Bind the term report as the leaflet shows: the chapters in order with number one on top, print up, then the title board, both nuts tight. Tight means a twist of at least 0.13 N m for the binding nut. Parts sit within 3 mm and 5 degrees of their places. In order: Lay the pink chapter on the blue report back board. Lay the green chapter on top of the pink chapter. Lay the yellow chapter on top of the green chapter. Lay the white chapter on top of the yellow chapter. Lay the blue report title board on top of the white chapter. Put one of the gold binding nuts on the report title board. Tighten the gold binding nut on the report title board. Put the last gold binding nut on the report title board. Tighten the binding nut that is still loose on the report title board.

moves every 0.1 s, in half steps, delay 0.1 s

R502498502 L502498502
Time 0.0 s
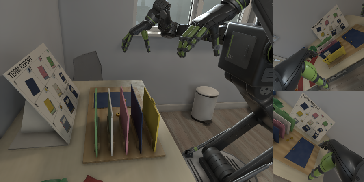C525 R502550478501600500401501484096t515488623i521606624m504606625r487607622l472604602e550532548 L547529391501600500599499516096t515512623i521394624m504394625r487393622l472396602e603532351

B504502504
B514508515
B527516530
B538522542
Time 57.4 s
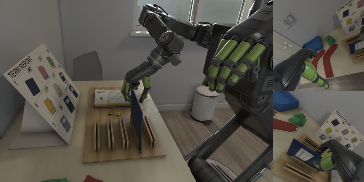C525 R503575398500600500401500483019t515530624i523563626m506564625r490540566l479540559e515511477 L548529337501600500592499539096t515512623i521394624m504394625r487393622l472396602e619529317

Rt500503500i500496500m500495500
Rt500503500i500496500m500495500
Rt500503500i500495500m500495500
R500498502t500504500i500496500m500495500
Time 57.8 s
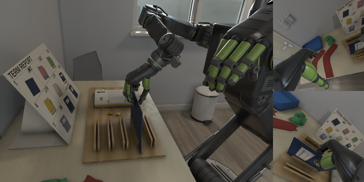C525 R503576398500600500401500483007t515534624i523557625m506557625r490540566l479540559e515511477 L548529337501600500592499539096t515512623i521394624m504394625r487393622l472396602e619529317

Rt500504500i500495500m500495500
Rt500504500
Rt500503499i500499499m500499499
Rt501509496i499497498m500496497r500500498l500500499
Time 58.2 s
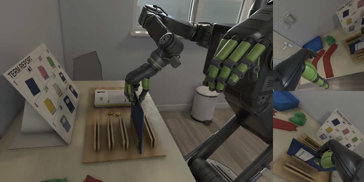C525 R503576398500600500401500483000t515537625i524552626m506552626r490540566l479540559e515511477 L548529337501600500592499539096t515512623i521394624m504394625r487393622l472396602e619529317

Rt502515494i498494497m499494496r500500497l500500497
R500494502t502515494m499493496
R501476504i498493497m499493496r500500497l501501498
R501456506r500500497l501501498
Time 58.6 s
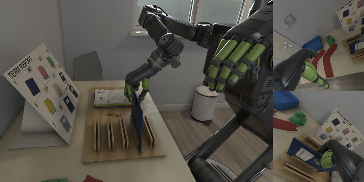C525 R503576398500600500401500483000t515539623i523552625m506552625r490540563l479540557e515511477 L548529337501600500592499539096t515512623i521394624m504394625r487393622l472396602e619529317

R501446508t501514495l501501498
R500444514r500500497l500500498
R495454533
R489470557r500501497l500500498
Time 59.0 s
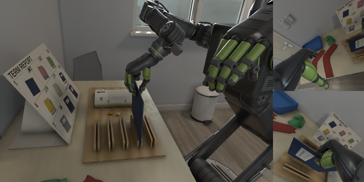C525 R503566399500600500401500483000t515539623i523552625m506552625r490540560l479541554e516506480 L548529337501600500592499539096t515512623i521394624m504394625r487393622l472396602e619529317

R482480588
R479482617
R476486636m500493497r500501498l500501498
R475488640
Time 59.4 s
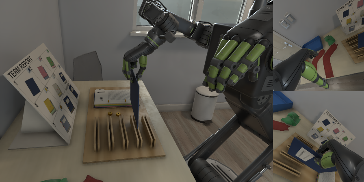C525 R499561417500600500401500483000t515539623i523552625m506552625r490541558l479541552e515504498 L548529337501600500592499539096t515512623i521394624m504394625r487393622l472396602e619529317

R477490630
R479494617r499502499e534516616
R478498599496506490500e537520597
R476502585488516480500e534530583
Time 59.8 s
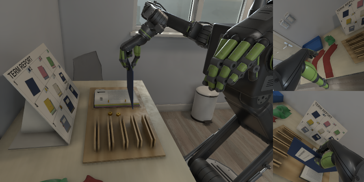C525 R494560445500600499401500483000t515539623i523552625m507552625r490542556l478542551e520508527 L548528337501600500592499539096t515512623i521394624m504394625r487393622l472396602e619529317

R473506580476530466500e535538575
R470508576468540455500e536536567
R470514572462546445500e534536555
R471518566460550442500e530536546
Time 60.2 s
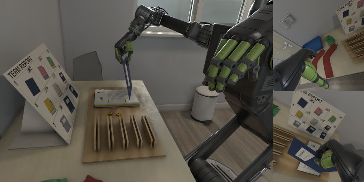C525 R489561462522596481403522502000t515539624i523552625m507552625r490543556l478542551e528515544 L548528337501600500592499539096t515512623i521394624m504394625r487393622l472396602e619529317

R473520559460548444500e526532536
R476522551463544447500
R479530544465542449500
R482538539468542453500
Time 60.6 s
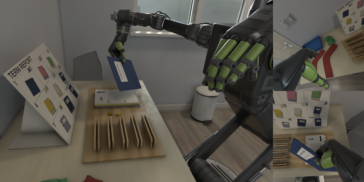C525 R484565473544570443425563520000t515539624i523552625m507551625r490543556l478542551e534522552 L548528338501600500592499539096t515512623i521394624m504394625r487393622l472396602e619529317

R484550535468542453500
R483560533466540453500
R485566531466540453500
R487568529468538455500
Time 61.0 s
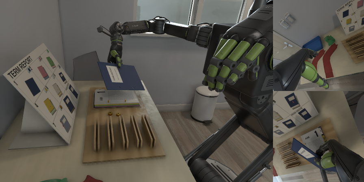C525 R480575480541536416460590519000t515538624i523552625m507551625r490543556l478542551e537529555 L548528338501600500592499539096t515512623i521394624m504394625r487393622l472396602e619529317

R488562522471534460500
R491554518476530467500
R496540511484522476500i499494498
R499526506489514484500
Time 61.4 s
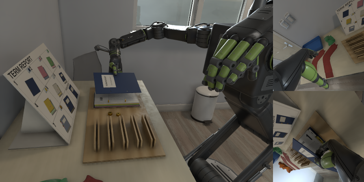C525 R476588485523506403492600504000t515538624i523552625m507551625r490543556l478542551e536535554 L547528338501600500592499539096t515512623i521394624m504394625r487393622l472396602e619529317

R500510502
hold
R502496500500500500500
hold
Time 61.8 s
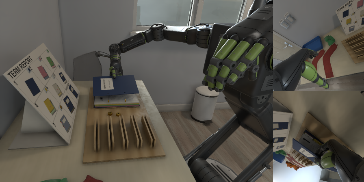C525 R475591486517500401500600500000t515538624i523552625m507551625r490543556l478542551e536537554 L547528338501600500592499539096t515512623i521394624m504394625r487393622l472396602e619529317

R504498497
R508502487503500504500
R510506478505502507500
R512508474507502507500
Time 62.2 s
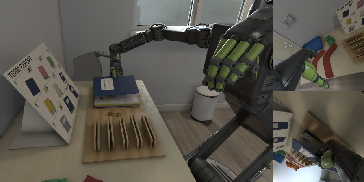C525 R476592485517500401499600500000t515538624i523552625m507551625r490543556l478542551e536537554 L547528338501600500592499539096t515512623i521394624m504394625r487393622l472396602e619529317

R512508474507502507500
R507504483
hold
hold
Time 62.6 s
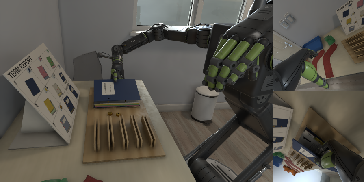C525 R477594480515506401495600505000t515538624i523552625m507551625r490543556l478542551e537537555 L548528338501600500592499539096t515512623i521394624m504394625r487393622l472396602e619529317

hold
hold
hold
R504496497
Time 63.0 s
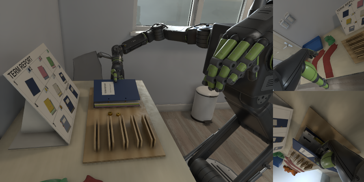C525 R477594480515506401495600505000t515538624i523552625m507551625r490543556l478542551e537537555 L547528338501600500592499539096t515512623i521394624m504394625r487393622l472396602e619529317

hold
hold
R502498500
hold
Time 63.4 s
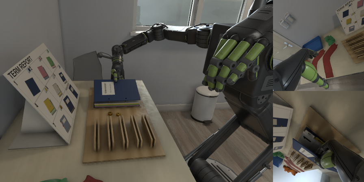C525 R478594479515506401495600505000t515538624i523552625m507551625r490543556l478542551e537537555 L547528338501600500592499539096t515512623i521394624m504394625r487393622l472396602e619529317

hold
R502492500e496492499
R502486500
R500490500
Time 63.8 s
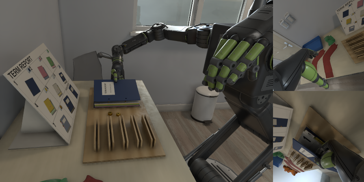C525 R478594479515506401495600505000t515538624i523552625m507551625r490543556l478542551e537536555 L547528338501600500592499539096t515512623i521394624m504394625r487393622l472396602e619529317

R500502502
R500506502
R500506502500502500500
R502502502
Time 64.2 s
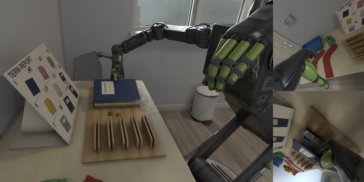C525 R477594479515506401495600505000t515538624i523552625m507551625r490543556l478542551e536536554 L547528338501600500592499539096t515512623i521394624m504394625r487393622l472396602e619529317

hold
hold
hold
R502498500
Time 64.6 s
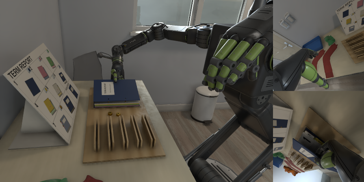C525 R477594480515506401495600505000t515538624i523552625m507551625r490543556l478542551e537536555 L548528338501600500592499539096t515512623i521394624m504394625r487393622l472396602e619529317

R502500502
R502504502
R502506500
R502502498504500501500
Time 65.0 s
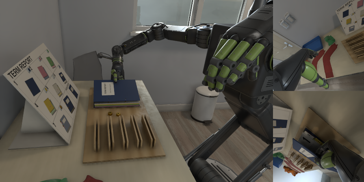C525 R477595480514506401495600505000t515538624i523552625m507551625r490543556l478542551e537536555 L547528338501600500592499539096t515512623i521394624m504394625r487393622l472396602e619529317

R502496498509500503500
hold
hold
R502498500
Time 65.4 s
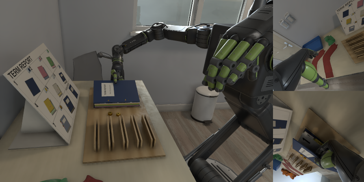C525 R477596480514510402494599509000t515538624i523552625m507551625r490543556l478542551e537535555 L547528338501600500592499539096t515512623i521394624m504394625r487393622l472396602e619529317

hold
R502498500502500500500t500512496i500496498m499495497
R502498500512498500500t500504499i500499499m500498499
R502496500524498500500t500499500i500501500m500501500
R502494500535498500500t500497500i500503500m500503500
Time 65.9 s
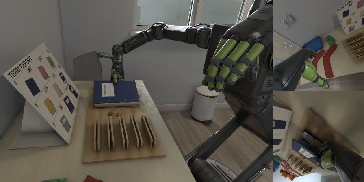C525 R477596480515513402494599513000t515538624i524552625m506552625r490543556l478542551e536535554 L547528338501600500592499539096t515512623i521394624m504394625r487393622l472396602e619529317

R502496502545498501500t500495500i500505500m500505500
R500500502552500505500t500493500i500509500m500510500r500498504l500499504
R501504504552500509500t500496500m500510500l500499503
R501506506550500510500t500499500m500508500r500498507l501498505
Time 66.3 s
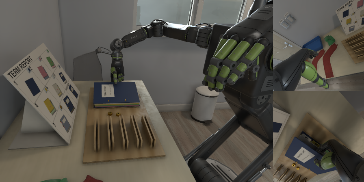C525 R477597481516544411493590543011t515533624i524558625m507558625r490543556l478541551e534530552 L547528338501600500592499539096t515512623i521394624m504394625r487393622l472396602e619529317

R500506510546502508500t500498500i500503500m500503500r500500504l500500503
R497502519537502506500r500500504l500500503
R495498529529500505500i500502500m500499500l500500502e492482489
R495498531521500505500r500500502e495486493
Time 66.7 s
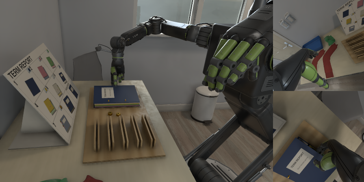C525 R477600484512571431488570570020t515530624i524565625m507565625r490541563l478540556e530526548 L547528337501600500592499539096t515512623i521394624m504394625r487393622l472396602e619529317

R497496529514500502500i500500501r500500502l501500501
R498486527510500500500i500499500l501500501
R498470523511498502500t500494500i500505500m500506500r500499501
R500466500521496507500l500499501
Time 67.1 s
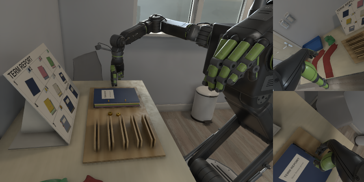C525 R475599491510579440487561578021t515529624i524565626m507564625r490541565l479540558e530524547 L548529338501600500592499539096t515512623i521394624m504394625r487393622l472396602e619529317

R503468471536492510500
R504470442549484514500
R506472426558478519500
R507480420552472518500e448462383
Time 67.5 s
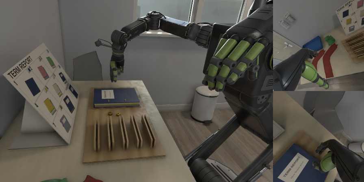C525 R475593487508592462477539589032t515524624i524570625m507570625r490540566l478539559e524518539 L548528338501600500592499539096t515512623i521394624m504394625r487393622l472396602e619529317

R507486422539468514500e461470391
R506492428522458509500
R504496428511444504500
R503500424505426503500
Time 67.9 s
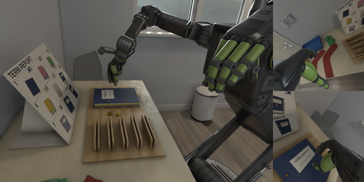C525 R476590471503600492452508587032t515523624i524571625m507570625r490540566l478539559e516512517 L548529337501600500592499539096t515512623i521394624m504394625r487393622l472396602e619529317

R504502418503410504500
R506502414501398504500
R506502414501390504500e503494504
R504500418501390506500
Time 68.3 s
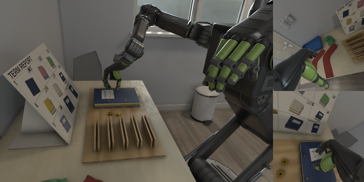C525 R476591453504600498409504541032t515523624i524571625m507570625r490540566l478539559e515511513 L548528337501600500592499539096t515512623i521394624m504394625r487393622l472396602e619529317

R505500424499394506500
R503502435499402504500
R501502447499418504500
R502502461498440502500
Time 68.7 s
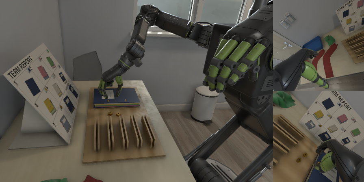C525 R477592437501600501407502464032t515523624i524571625m507570625r490540566l478539559e515512514 L548528337501600500592499539096t515512623i521394624m504394625r487393622l472396602e619529317

R502504475496460501500e497520505
R500510490496480501500e495528505
R500516500
R500516502
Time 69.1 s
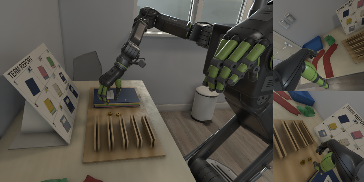C525 R477594430500600501423500436032t515523624i524571625m507570625r490540566l478539559e514515514 L548529337501600500592499539096t515512623i521394624m504394625r487393622l472396602e619529317

R501516504
R500508502
hold
hold
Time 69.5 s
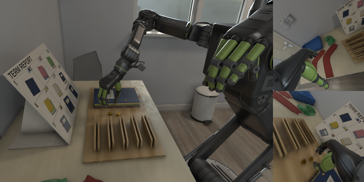C525 R477597430500600500423500436032t515523624i524571625m507570625r490540566l478539559e514517514 L548529337501600500592499539096t515512623i521394624m504394625r487393622l472396602e619529317

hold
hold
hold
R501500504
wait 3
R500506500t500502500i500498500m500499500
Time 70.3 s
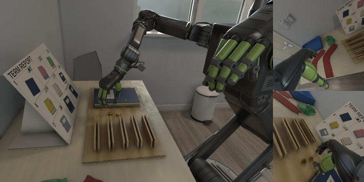C525 R477597430500600500423500436032t515523624i524571625m507570625r490540566l478539559e514518514 L548528337501600500592499539096t515512623i521394624m504394625r487393622l472396602e619529317

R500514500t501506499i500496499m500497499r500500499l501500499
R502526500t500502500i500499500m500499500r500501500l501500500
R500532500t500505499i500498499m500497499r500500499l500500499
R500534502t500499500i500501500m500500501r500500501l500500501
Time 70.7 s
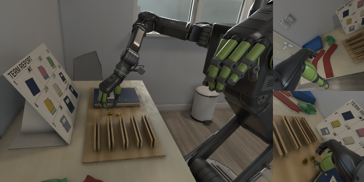C525 R477602430500600500423500436027t515527624i524568625m507569625r490540566l479539559e513520514 L548528337501600500592499539096t515512623i521394624m504394625r487393622l472396602e619529317

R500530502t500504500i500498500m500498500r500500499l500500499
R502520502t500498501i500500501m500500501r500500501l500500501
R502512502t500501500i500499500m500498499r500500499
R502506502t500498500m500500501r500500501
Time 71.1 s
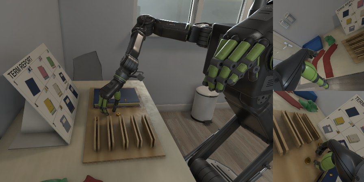C525 R477607430500600500423500436024t515528624i524567625m507567625r490540566l479539559e513524512 L548529337501600500592499539096t515512623i521394624m504394625r487393622l472396602e619529317

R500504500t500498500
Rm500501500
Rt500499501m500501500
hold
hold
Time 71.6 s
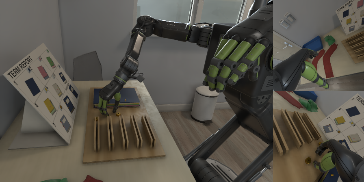C525 R477608430500600500423500436025t515527624i524567625m507567625r490540566l478539560e512525512 L548528337501600500592499539096t515512623i521394624m504394625r487393622l472396602e619529317

R503490504t500496500i500504500m500503500
R503476504t500495500
R500460502t500497500
R502452502
